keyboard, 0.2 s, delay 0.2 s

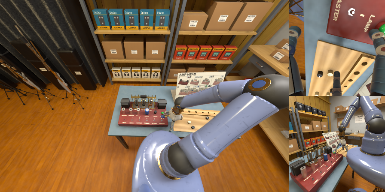R 213 717 311, 1 100 0, 29 0 96, 142, tips 0 -82 146, 64 40 149, -71 41 146. Base. Head 0 52. Camera 794, 0 79 61, 100 0 0

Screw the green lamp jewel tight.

> a4 w3 index 3 1 -1
